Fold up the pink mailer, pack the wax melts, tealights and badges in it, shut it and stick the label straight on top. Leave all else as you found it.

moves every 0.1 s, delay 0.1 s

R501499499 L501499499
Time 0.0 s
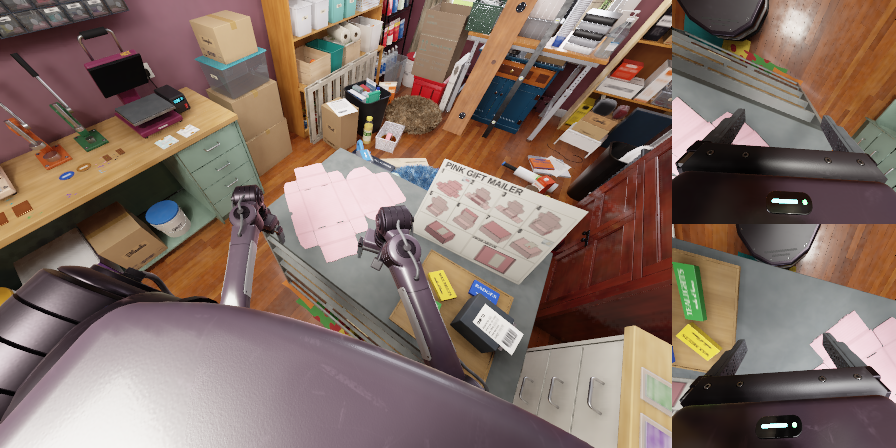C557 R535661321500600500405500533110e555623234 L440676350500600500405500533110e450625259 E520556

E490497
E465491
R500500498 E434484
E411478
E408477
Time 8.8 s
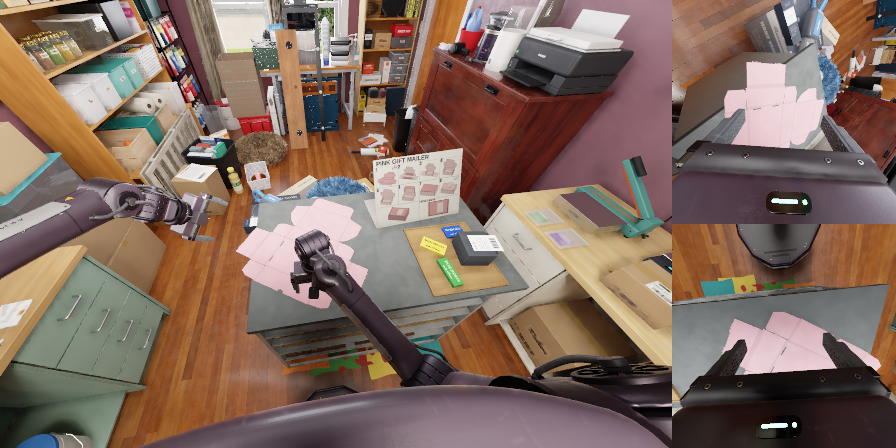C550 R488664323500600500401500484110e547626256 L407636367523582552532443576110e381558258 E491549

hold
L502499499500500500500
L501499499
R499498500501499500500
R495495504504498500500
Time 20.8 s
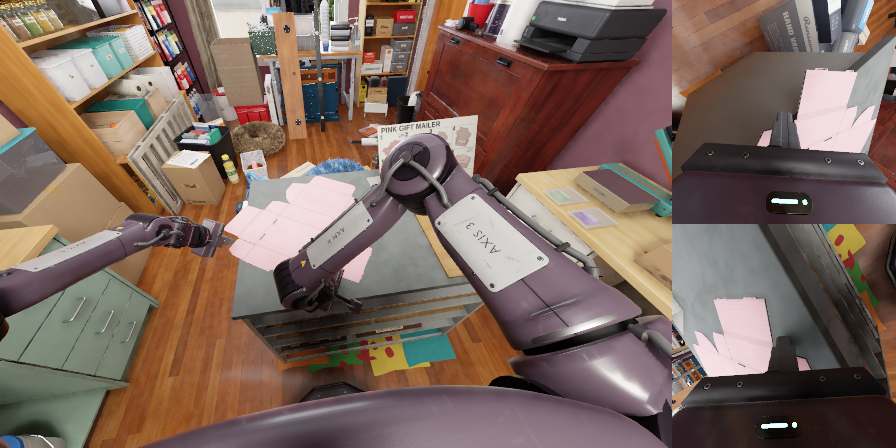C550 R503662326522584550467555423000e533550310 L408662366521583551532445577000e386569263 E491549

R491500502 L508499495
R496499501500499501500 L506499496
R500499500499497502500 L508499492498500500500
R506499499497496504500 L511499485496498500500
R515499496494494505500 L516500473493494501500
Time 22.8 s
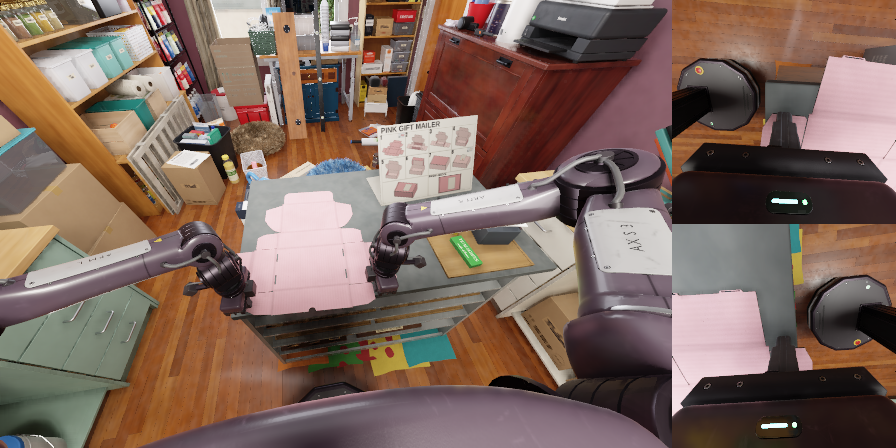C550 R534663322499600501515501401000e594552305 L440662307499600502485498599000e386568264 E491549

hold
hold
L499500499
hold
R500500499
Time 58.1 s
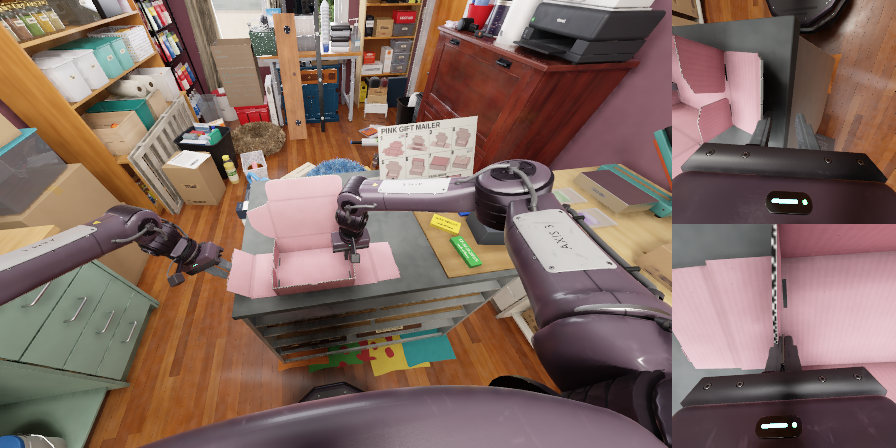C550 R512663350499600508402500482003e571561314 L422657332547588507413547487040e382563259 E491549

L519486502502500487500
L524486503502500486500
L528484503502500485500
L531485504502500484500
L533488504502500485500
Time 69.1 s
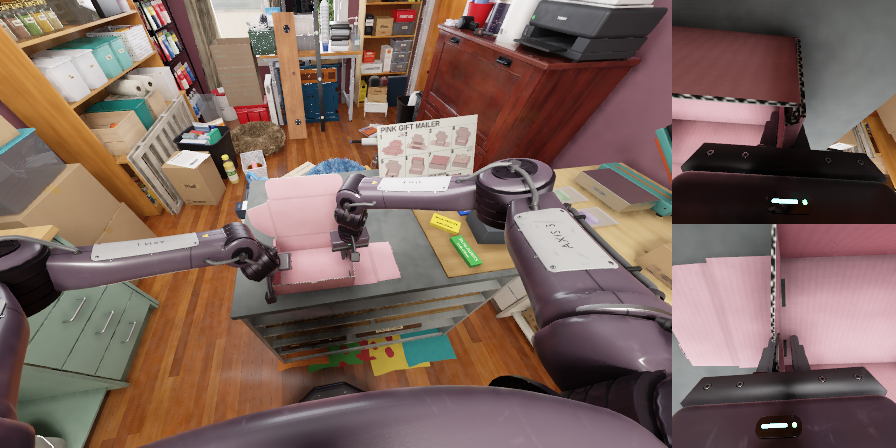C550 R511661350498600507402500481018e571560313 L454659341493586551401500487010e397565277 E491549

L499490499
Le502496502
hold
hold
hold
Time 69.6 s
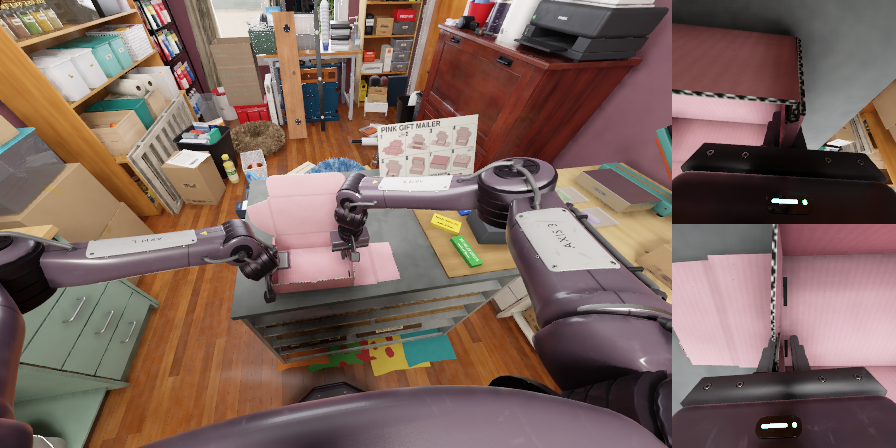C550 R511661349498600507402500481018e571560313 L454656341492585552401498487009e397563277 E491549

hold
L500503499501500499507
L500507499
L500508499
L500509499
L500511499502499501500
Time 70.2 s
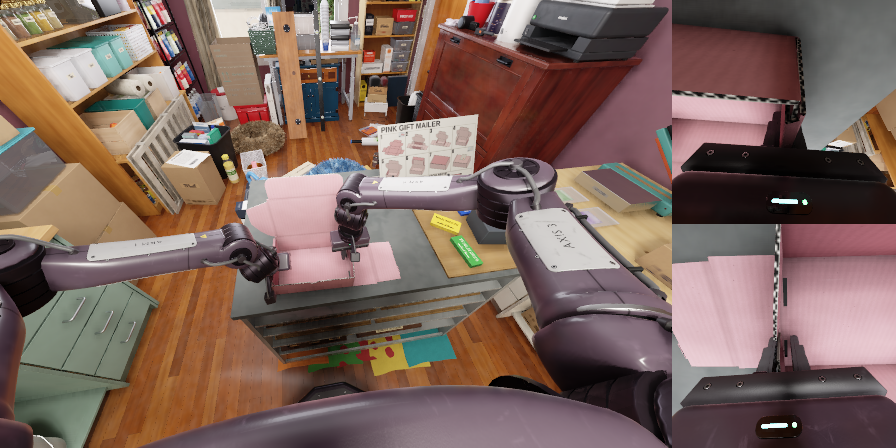C550 R511661349499600507402500481018e571560313 L454658341493585552401500487009e396565277 E491549

L500514499
L500516498
L500517498503500501515
L500516498503500501505
L500515498503500501497
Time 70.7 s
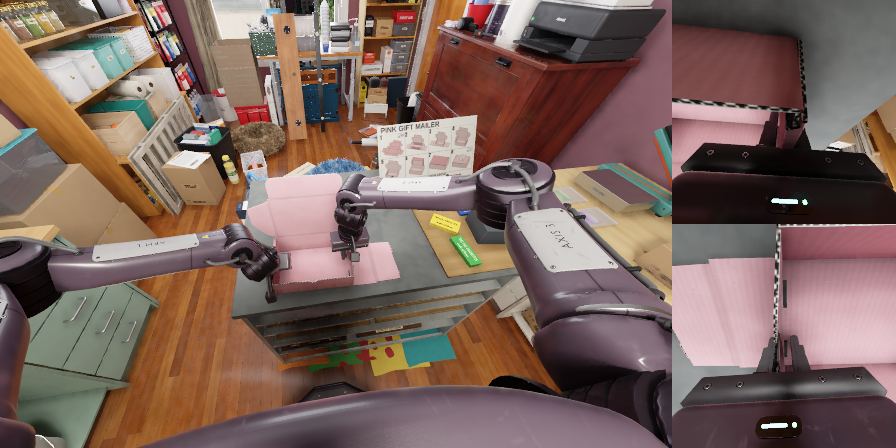C550 R511661350499600507402500481018e571560314 L454660343493585552401500487023e397566278 E491549

hold
L499515498503500502497
hold
hold
L499514499504500502500
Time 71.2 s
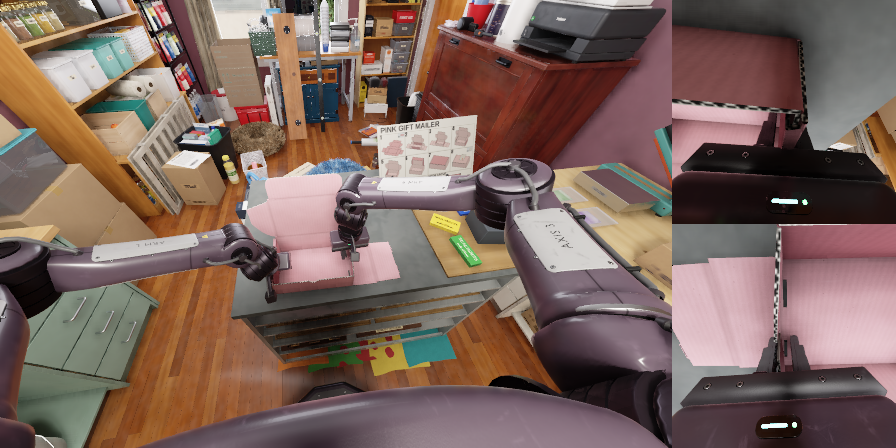C550 R511661350498600507402500480018e571560314 L454660343493586551401500487020e396566278 E491549

hold
hold
hold
hold
R500478497 L502508499503500502500
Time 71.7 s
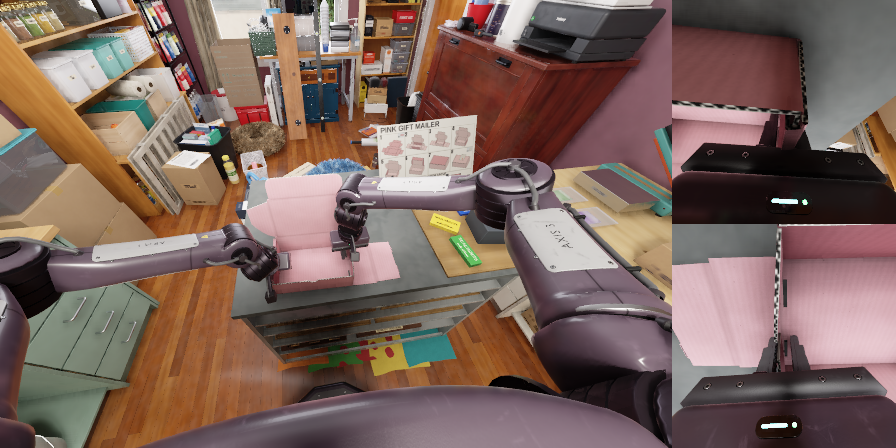C550 R511661350498600507402500481018e571560314 L454660343493585552401500487016e396566278 E491549

R501457495500500500482 L504503499502501501503
R507451494e514474497 L504502500e504498503
R515456493499500500500e516470495 Le504499503
R530472494498501500500e522475492
R544490496e530486488 L502504499502500501488
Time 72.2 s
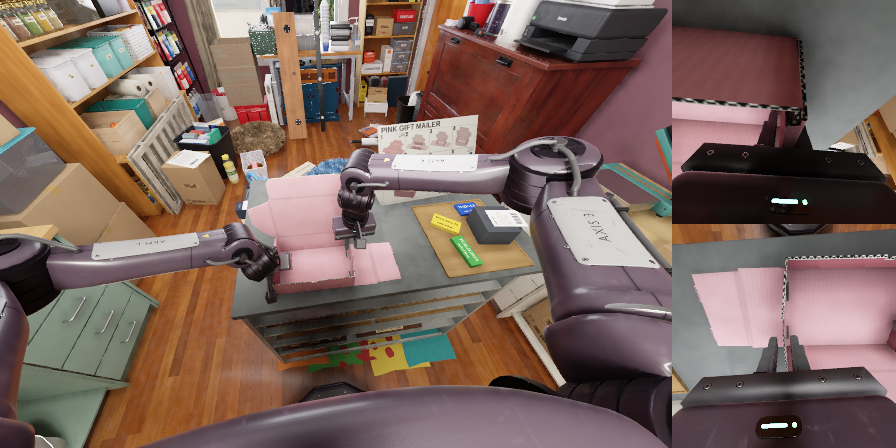C550 R514642348498600507402500480018e578549312 L455659342494585552401500488019e397565278 E491549

R549503500498501500500
R550510503498502499500
R549513503498502499500
R548514504498501500500
R546516504498501500500
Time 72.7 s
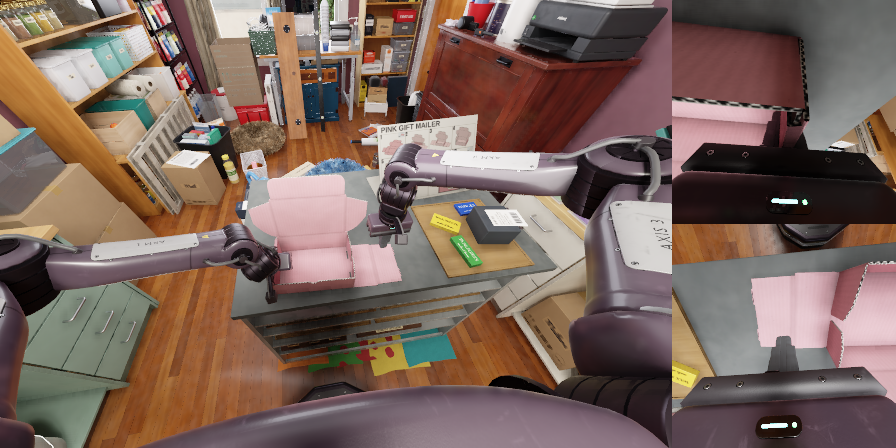C550 R542643348499600503401500484000e598548302 L455659342494585552401500488009e397565278 E491549

R542521503498502499500e512506492
R524532501498502499500
R505539499 L500504498501499501500
R498527498499501500500
R499508499
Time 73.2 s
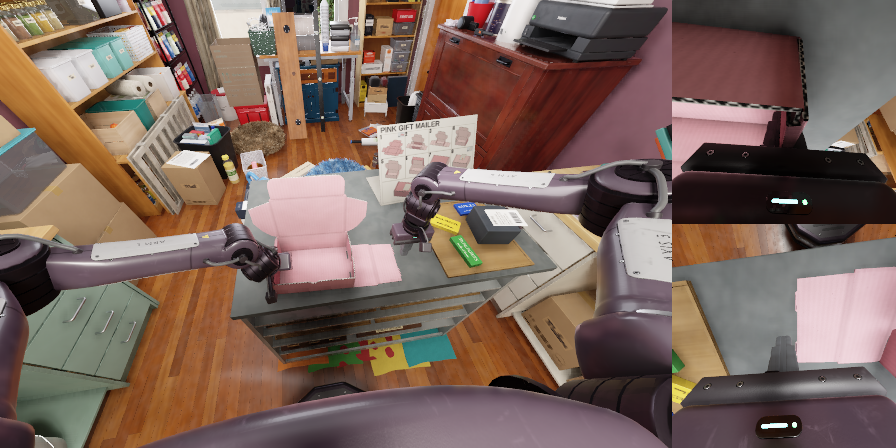C550 R556658350500600500401500486000e600553301 L455659342494585552401500488009e397565278 E491549

hold
hold
hold
hold
R497504496499497499500
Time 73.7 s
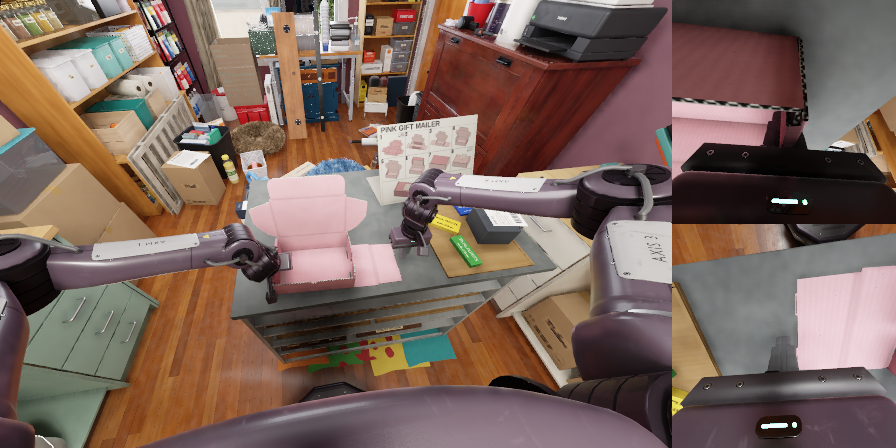C550 R556660350500600500401500487000e600554302 L455659342494585552401500488009e397565278 E491549

R495508494497494499500
R495507495
R495504498499499500500
R493502498
R490501498501499500500
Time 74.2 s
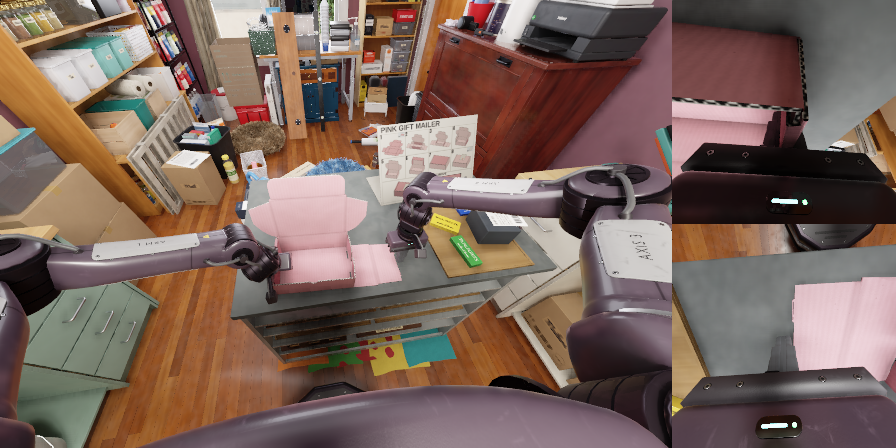C550 R554663348501600497402500481000e597556303 L455659342493585552401500488009e397565278 E491549

R491501498508499501500
R494500499515500502500
R494500499517501504500e521498485
R494500499517504505500
R494500499512509505500
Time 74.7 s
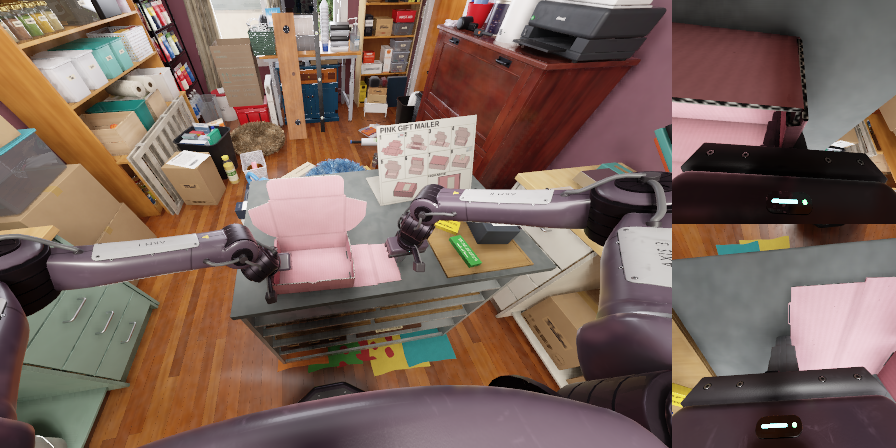C550 R553663348499598519401503483000e603556299 L455660342493585552401500488009e396565278 E491549

R494499498506512505500
R493494499502508504500
R493488499499502503500
R491482499494498504500
R489479498488495505500
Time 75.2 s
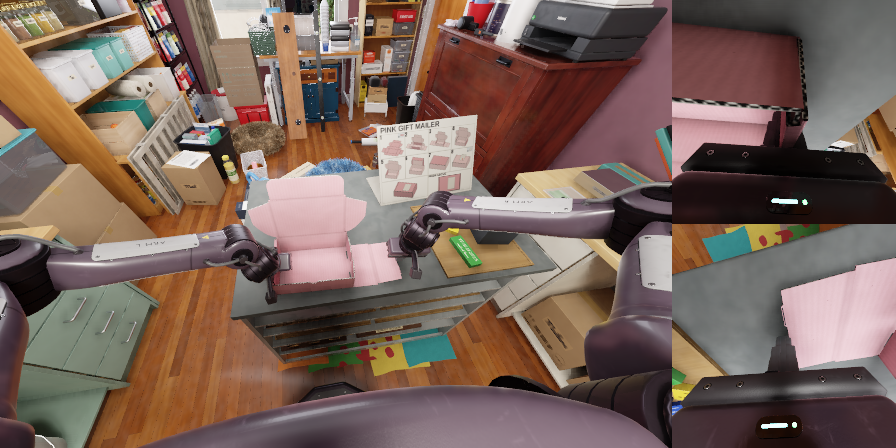C550 R552660348498597526400499496000e608556295 L455659342493585552401500488009e396565278 E491549

R485476497486494508500
R482476497487495511500
R487484497492497508500
hold
hold
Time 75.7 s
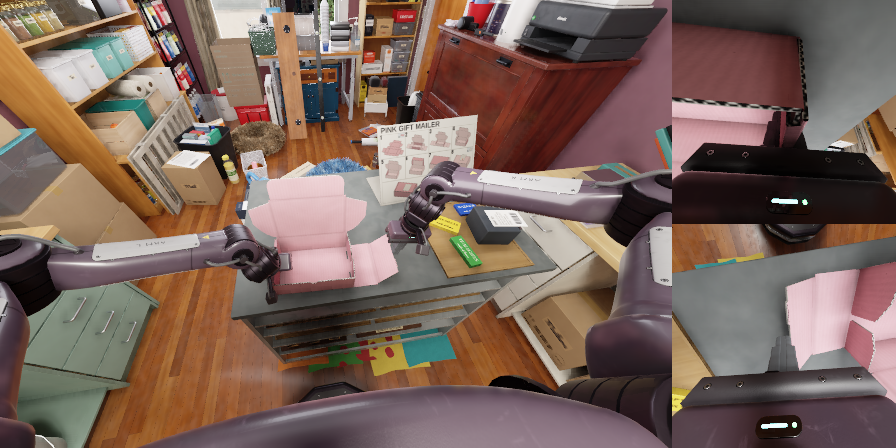C550 R547649347485599506402485490000e607552296 L455659342493585552401500488009e397565278 E491549

R497500499
R497502499499499502540
R496509499495498510540
R496517499491497518540
R499519499493497520540e504514496
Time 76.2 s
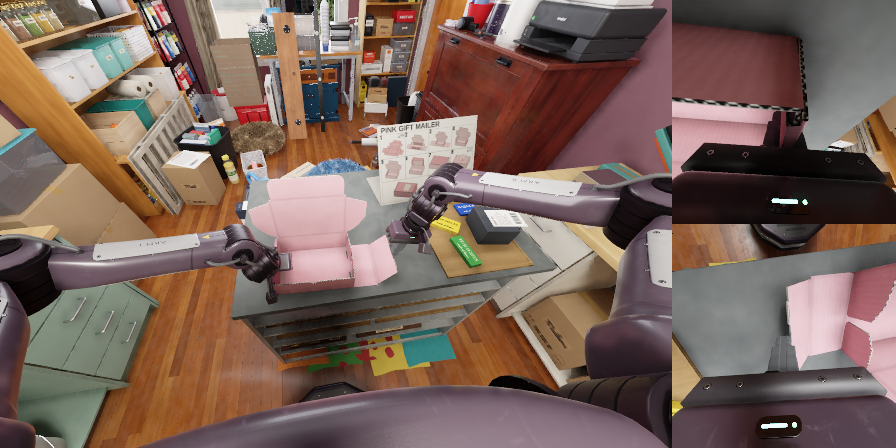C550 R547652347475597500404475489000e608554296 L455659342493585552401500488009e397565278 E491549

R500516499497499518540e506513493
R495504499499500515540e505507494
R490492498499500511540e503503496
R485487498499500511500e502502497
R481486497499500513500e503504497
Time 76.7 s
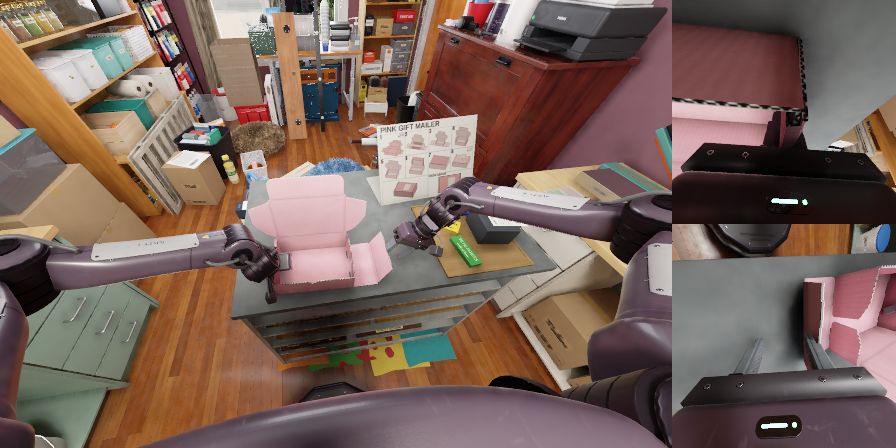C550 R544655347448585493415448489066e611558292 L455659342493585552401500488009e396565278 E491549

R478486496499500514500
R473485496498500515500
R469486495498500516500
R467488495498500516500
R467491495499499514500
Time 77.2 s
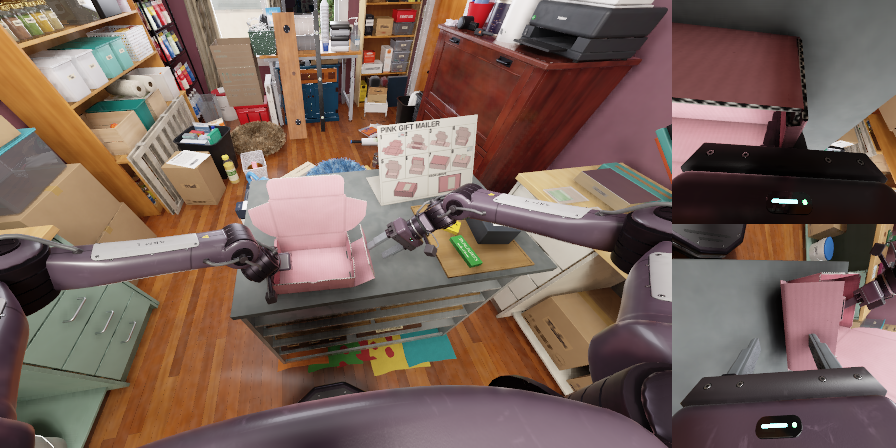C550 R530647345426567491434426492070e613561290 L455659342493585552401500488009e397565278 E491549

R469494495499499511500
R470498495499500507500
R472500496500500503500
R475503496500500500500
R478505496500500497490e488501512
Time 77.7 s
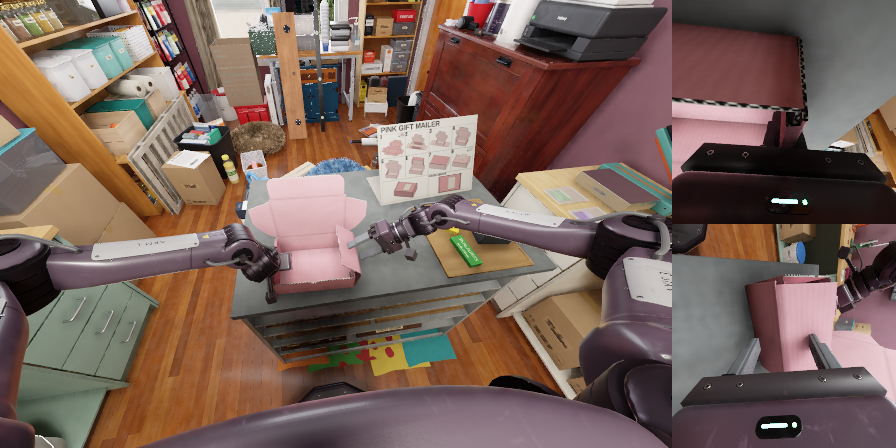C550 R514645343417555490445417493070e610568292 L455659342493585552401500488009e397565278 E491549

R486508497501500491500
R493509498502500484482
R496507499503500478500
R498506499504500474477
R498504500506500471500
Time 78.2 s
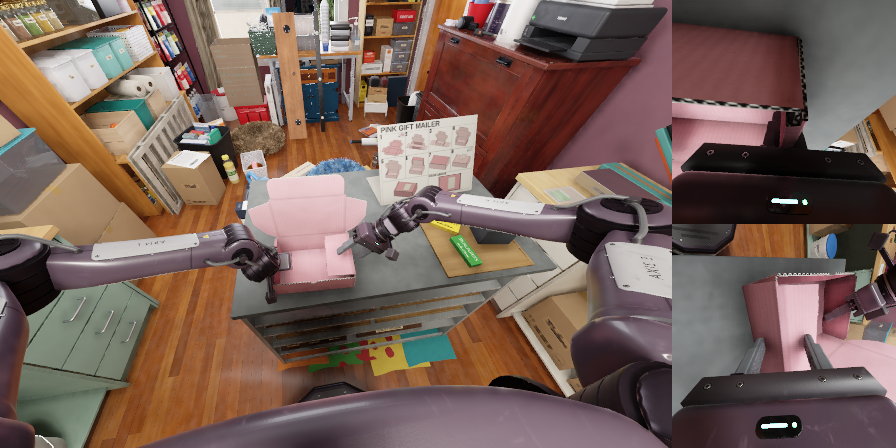C550 R509649343435576492425435491049e604565298 L455659342493585552401500488009e397565278 E491549

R496504502509500468490e460479528
R499506504513502469490e457480526
R498505505516502473490
R500507506518503480500
R499510507518503487490
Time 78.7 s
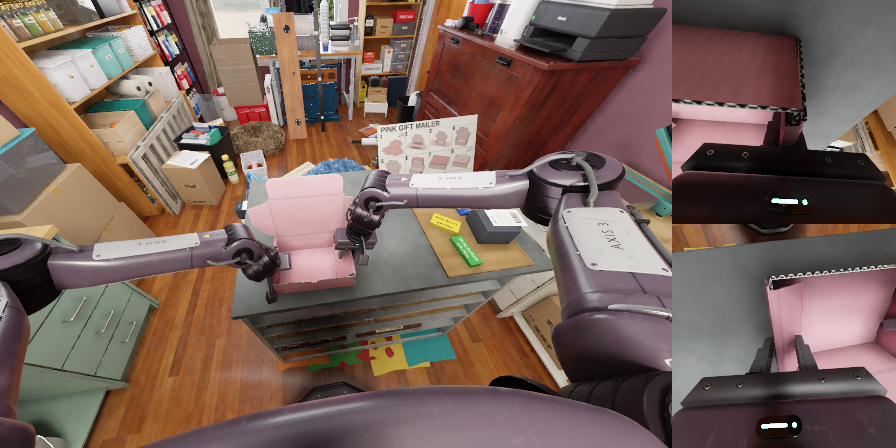C550 R510652344485598514402487485031e585555310 L455659342492585552401499487009e397565278 E491549

R501512507517502493500
R500512507517501498490
R502510507515501501490
R504511507513501502490e510517496
R506512508511501501490
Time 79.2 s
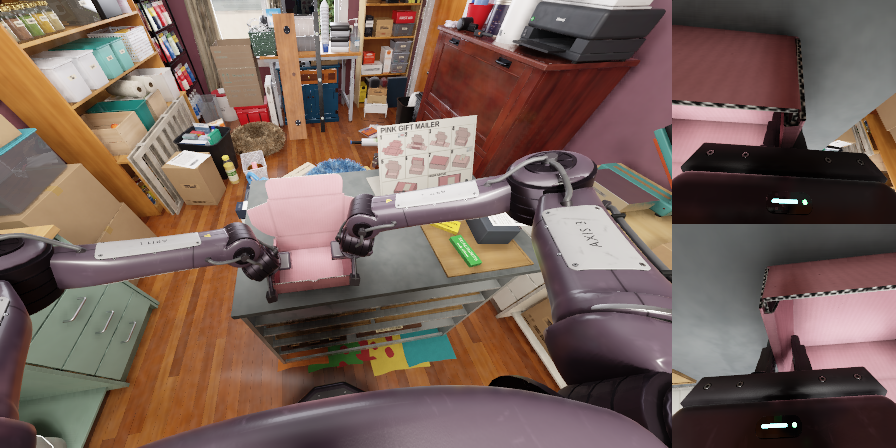C550 R510654348494590544401500486020e580556313 L455659343492585552401499487009e398565279 E491549

R507512508508501500490
R507510508505501499500
R506508506502502498491
R506506506501502498491
R506504506501501498492
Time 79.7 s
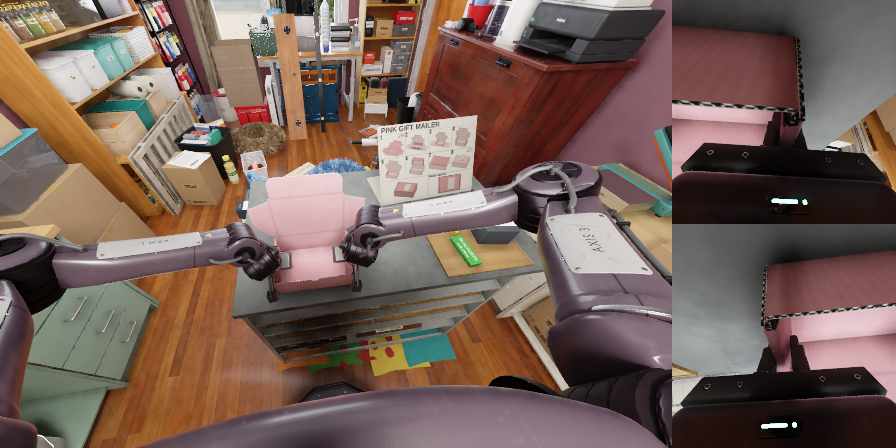C550 R511654349492585552401499486017e584559311 L455659343492585552401499486009e398565280 E491549

hold
hold
hold
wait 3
R504502503
R504501503
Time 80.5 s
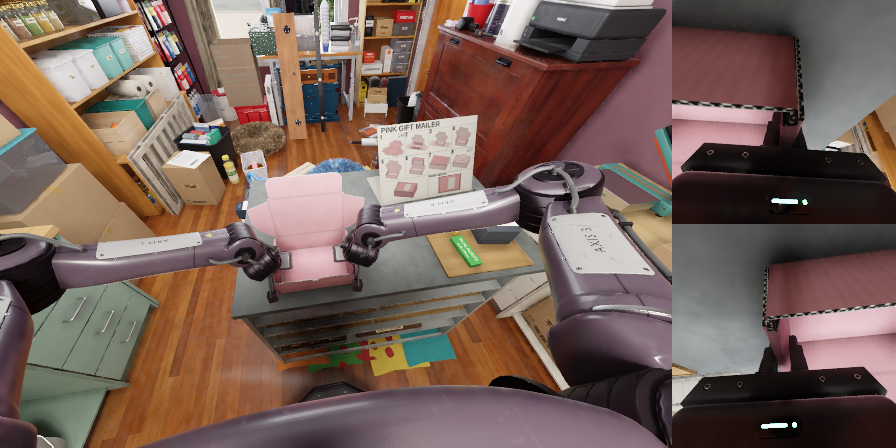C550 R511654349492585552401499486014e585559310 L455659343492585552401499486009e398565279 E491549

R504499503
R504498503
R503498502500502499494
R503499502500502499494
R502499502500501499494
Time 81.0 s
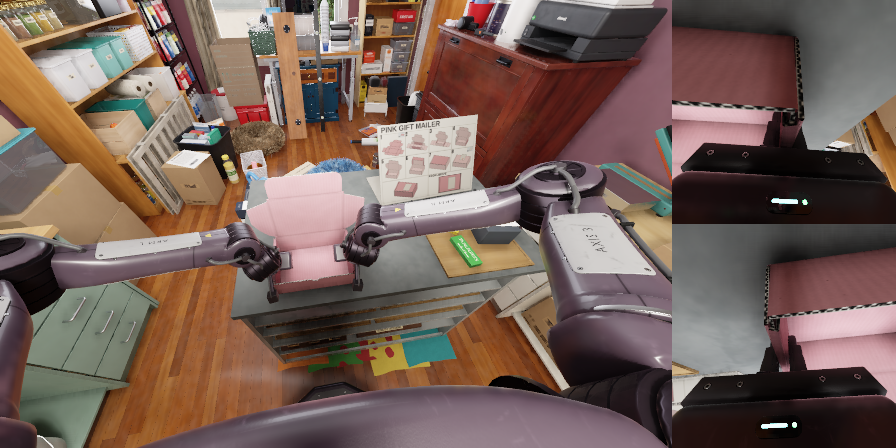C550 R512654349492585552401499486012e585559310 L455659342492585552401500486009e398565278 E491549

R501499502500501499495
R501499501500502499495
R501499502500502499495
hold
hold
R501504502500502500507
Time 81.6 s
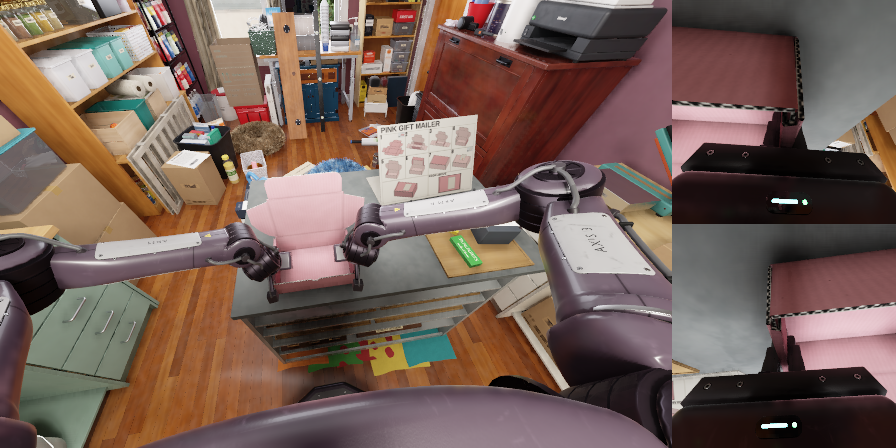C550 R512654349493585552401500486009e584559310 L455659342492585552401500486009e398565278 E491549

R501508502
R501511502501502499500
R501515502e495513500
R501520502e498517500
R501519501500501500507e499516498
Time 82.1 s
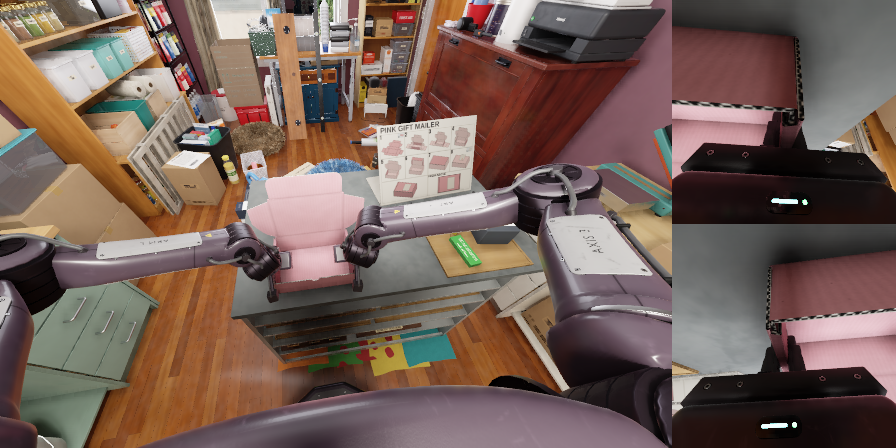C550 R512656350493584553401500486010e584561310 L455659343492585552401499486009e398565279 E491549

R501516500501501500500
R502513500502501499500
R502513500
R501513500502501499514
R501513500502501499504
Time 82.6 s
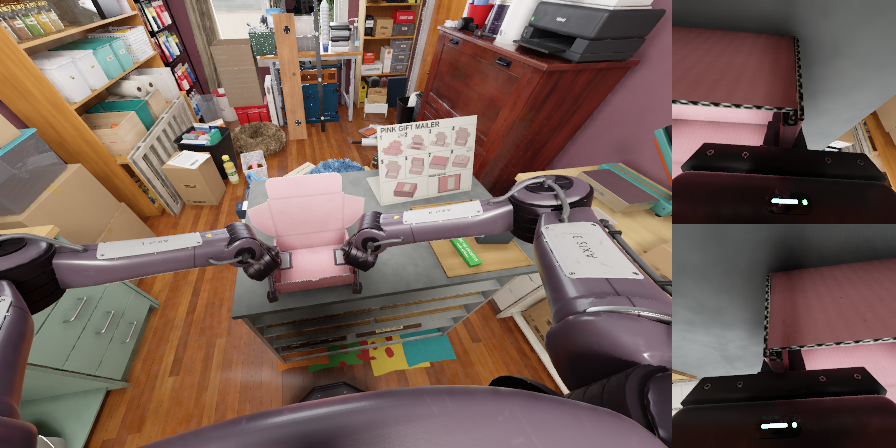C550 R512659350492584553401500486010e585564310 L455659343492585552401499486009e398565279 E491549

R501513500503501500497
hold
R501512500503501499497
hold
hold
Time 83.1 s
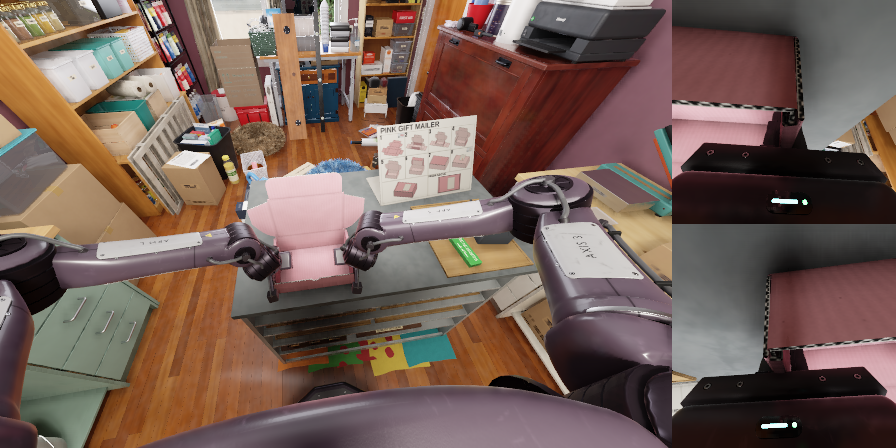C550 R512660350493585552401500486014e585564310 L455659343492585552401499486009e398565279 E491549

R501512501504501500497
hold
R501513501504501499496
hold
hold
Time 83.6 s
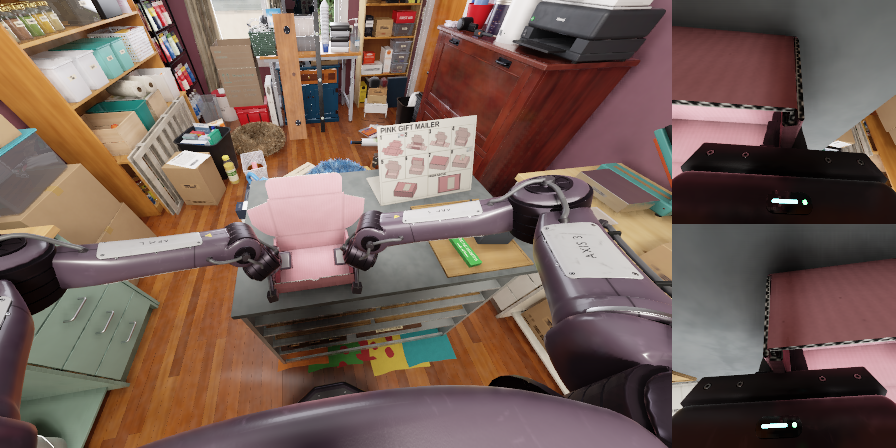C550 R512660350493585552401500486014e584565310 L455659343492585552401499486009e398565279 E491549

R501513500503501500493
hold
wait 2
R501512501
R500506500502501499500 L502501498500502501500
R500499500501500499500 L502497498500501501500
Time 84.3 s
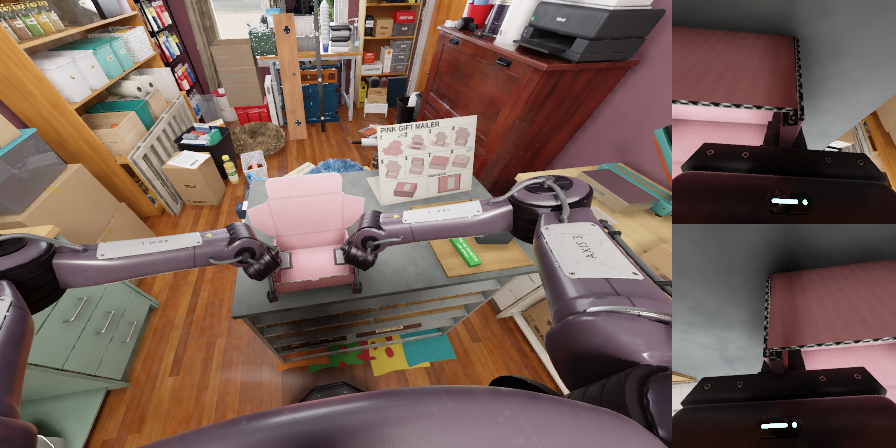C550 R512660350492585552401500486010e585564310 L455659343492585552401499486009e398565279 E491549

R499491501 L502490500500501500500
R498484503502501500500 L501483502500502500500
R497484506501502500500 L500484507500503500500
R496488511501503500500e491494505 L499488513500503500500
R496494510 L499494511500503500500
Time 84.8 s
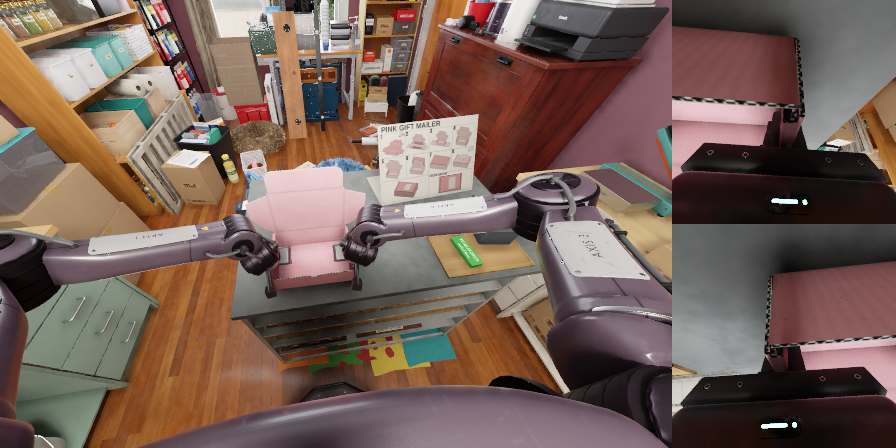C550 R512655350493585552401500487010e585563309 L454654344492585552401499487009e397563278 E491549

hold
hold
hold
hold
L503499498 B500496502
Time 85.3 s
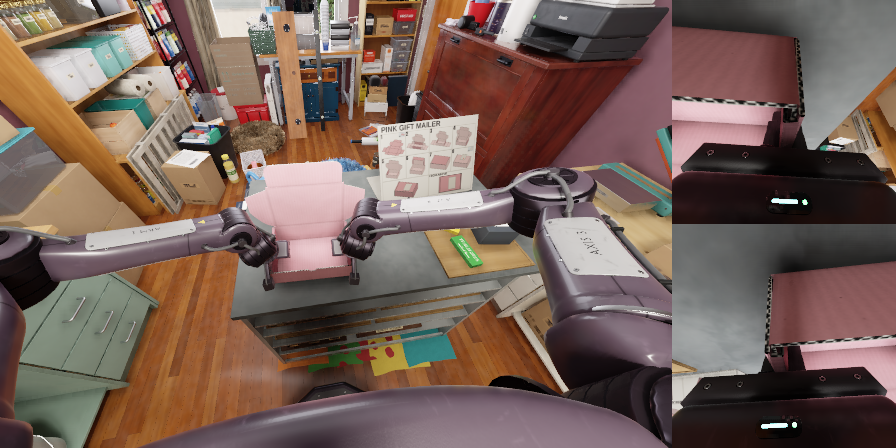C550 R511653352494585552401500488009e584561309 L454653348493585552401498488009e397562278 E491549

B500489505
B501480510
B501472513
B501465517
B502458520
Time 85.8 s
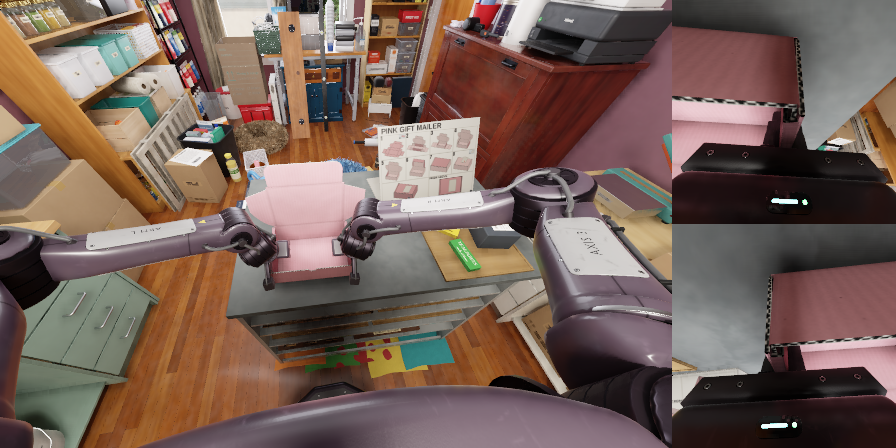C550 R511653353494585552401500488009e585561310 L454653348493585552401499489009e399562278 E492549

B502452523
B502447526
B503443528
B504440529
B503437530
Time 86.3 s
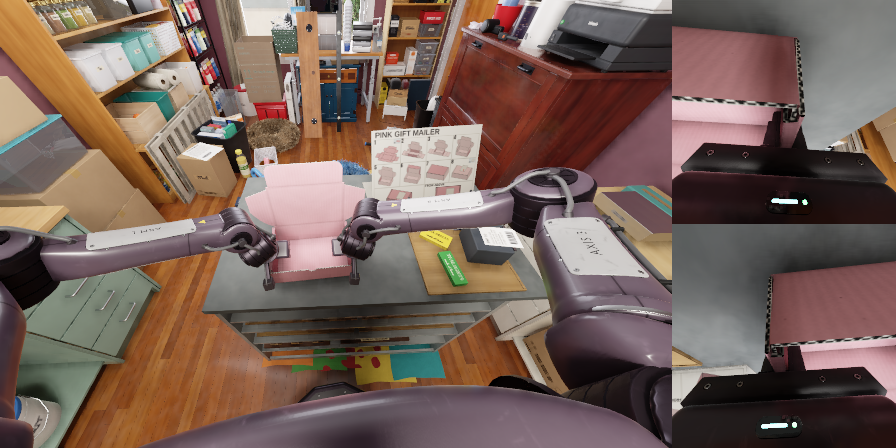C550 R511653353494585552401500488009e586561311 L454653348493585552401498489009e400562278 E491549

B503436530
B503437530
B503439529
B503441528
B503444527
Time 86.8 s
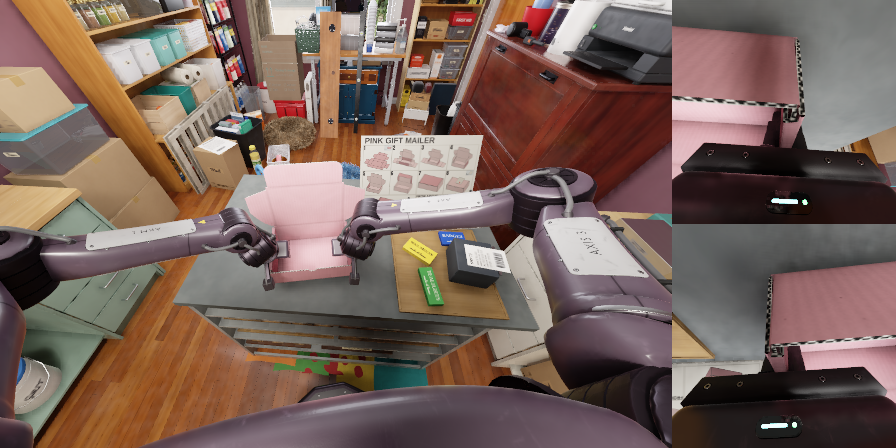C550 R511653353494585552401500488009e583561310 L453653348492585552401498489009e397562278 E491549

B503449525
B502455522
B502461519
B501468516
B501475512
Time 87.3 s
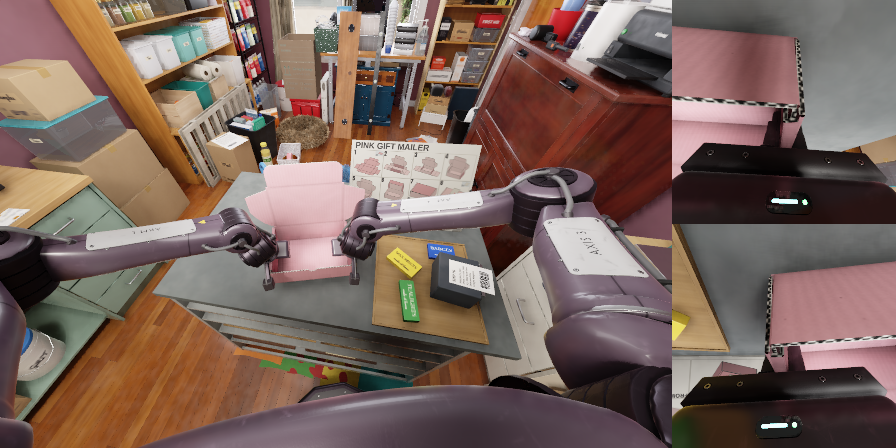C550 R510654352494585552401500488009e583561309 L453653348492585552401498489009e396562278 E491549

B500483508
B500492504
hold
hold
R498507500501502500500 L501508497499501499500
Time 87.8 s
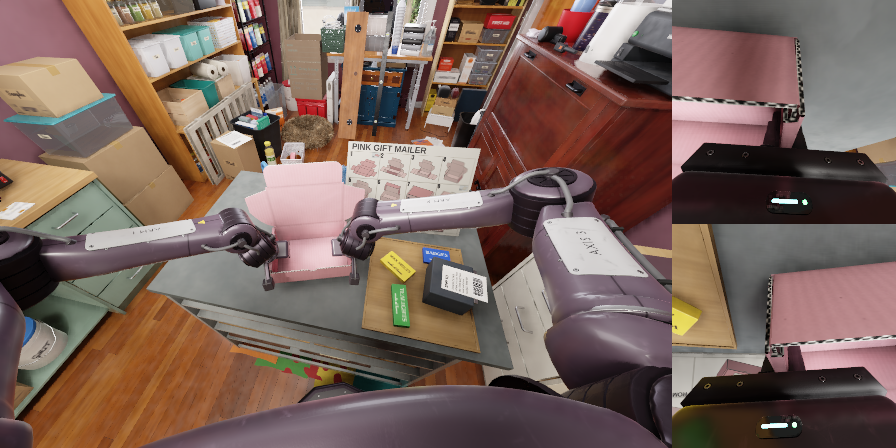C550 R510654352494585552401500488009e583561309 L453653348492585552401498489009e396562278 E491549

R500515500 L503516498499502498500
R501514501501502500500 L504515498
R500508501501502500540 L503509497500501500540
R500503501501502500540 L503504497500501500540
R500501501501502500540 L503502497499501499540
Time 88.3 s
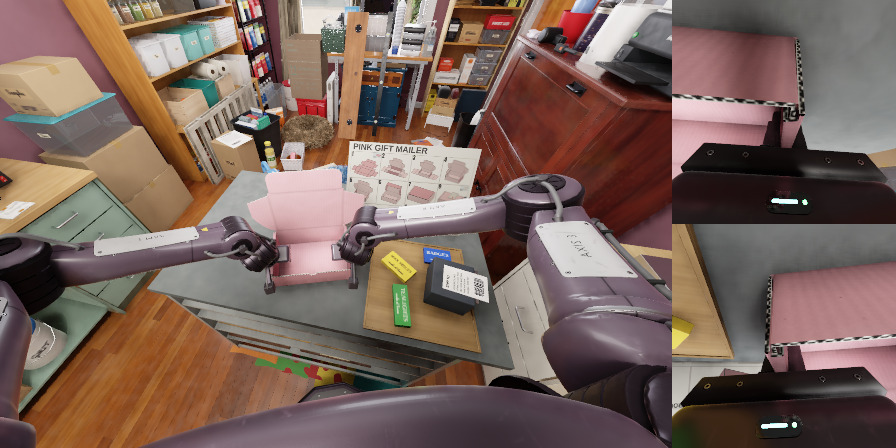C550 R511659352494585552401500489010e582565309 L453659348494585552401499489009e397565277 E491549

R500501501501501500540 L503502497499501499540
R500501501501501500540 L503501497500501500540
R501501500501502500533 L501501498501501500527
hold
L500501498500500500500
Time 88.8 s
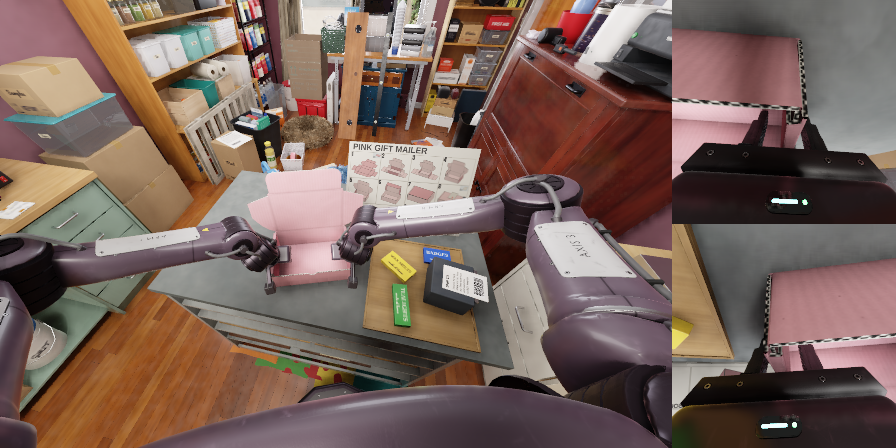C550 R511659353495585552401500490046e582565310 L454659348495585552400500490049e397565278 E491549

R500499500501500500500 L500496498
R500487500 L500475499e498489500
R501471500e502486501 L500451500501501500490e494476498
R501456499e504479501 L499445498499508501500
R504450497500500500536e508477499 L497452497497517501500
